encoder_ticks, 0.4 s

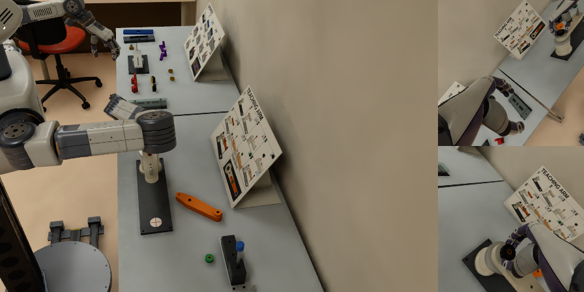R joints 97 22 -113 123 47 -77 108, 457 -12 154, -1 2 -100, 100 7 -1, 28, tips 16 25 124, 24 68 125, 6 67 125, -10 43 56, -22 42 51. L joints 89 98 -77 116 107 -66 -18, 421 410 306, 0 0 -100, -82 58 0, 65, tips 15 -7 125, 24 -87 126, 7 -87 126, -10 -41 66, -22 -39 60. Torso joints 731. Base. Camera 146 -1116 1119, 37 66 -65, 90 -44 6
3149,2300,765,3445,2579,1176,3278,28,16,25,124,24,68,125,6,67,125,-10,43,56,-22,42,51,3061,3164,1177,3371,3260,1301,1847,65,15,-7,125,24,-87,126,7,-87,126,-10,-41,66,-22,-39,60,731,0,0,2048

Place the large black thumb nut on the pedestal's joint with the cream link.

3095,2168,845,3319,2763,870,3657,13,18,40,120,22,59,123,6,60,123,-10,43,56,-21,42,51,3065,3162,1183,3370,3262,1293,1851,65,15,-7,125,24,-87,126,7,-87,125,-10,-41,65,-21,-39,59,727,0,0,2048
